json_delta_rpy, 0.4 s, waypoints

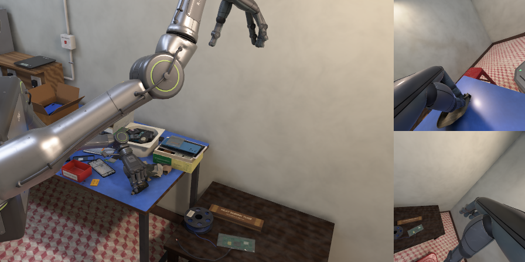R 738 33 818, 0 0 -100, 100 0 0, 114, tips 18 -13 147, 25 124 148, 5 125 149, -15 125 145, -33 123 122. L 503 426 23, 11 -31 -95, -30 90 -32, 0, tips 18 -49 149, 19 -66 151, 7 -52 80, -12 -48 72, -25 -48 65. Camera 302 -856 1054, 31 82 -48, 94 -32 7

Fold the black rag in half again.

{"right": {"position": {"x": 0.4, "y": 0.1, "z": -0.1}, "rotation": {"roll": 0.1, "pitch": 0.0, "yaw": 0.0}}, "left": {"position": {"x": 0.4, "y": -3.1, "z": -1.4}, "rotation": {"roll": 16.1, "pitch": 5.4, "yaw": 0.6}, "thumb": {"thumb_x": 1.3, "thumb_y": -15.0, "thumb_z": -4.8}, "index": {"index_x": 2.3, "index_y": 16.2, "index_z": -4.4}, "middle": {"middle_x": 0.0, "middle_y": -1.0, "middle_z": -4.3}, "ring": {"ring_x": 0.0, "ring_y": -1.4, "ring_z": -4.1}, "little": {"little_x": -0.4, "little_y": -1.0, "little_z": -4.0}}}
